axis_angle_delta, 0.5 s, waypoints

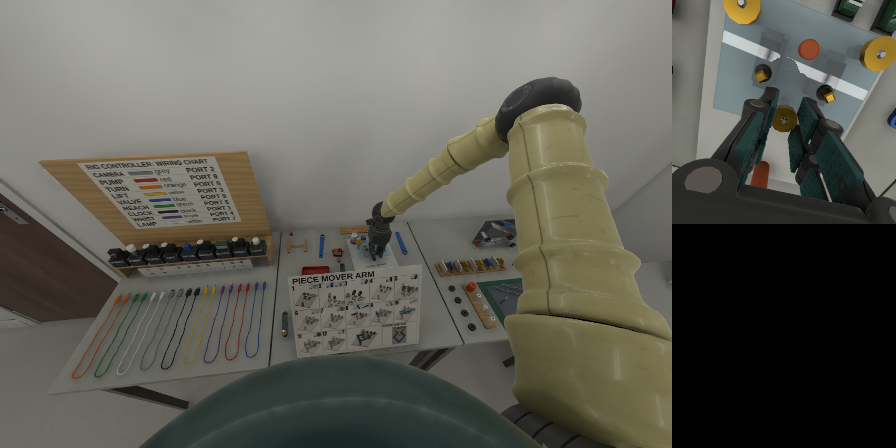R 725 -237 70, 0 0 -100, 10 -99 0, 22. Base. Head -5 45. Camera 131 -8 855, 70 -6 -71, -9 -100 0

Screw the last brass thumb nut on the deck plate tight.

position: -0.1 0.1 0.1; rotation: 0.00 0.00 -1.00 60.3; gripper: 1.4
base: 0.0 0.0 0.0
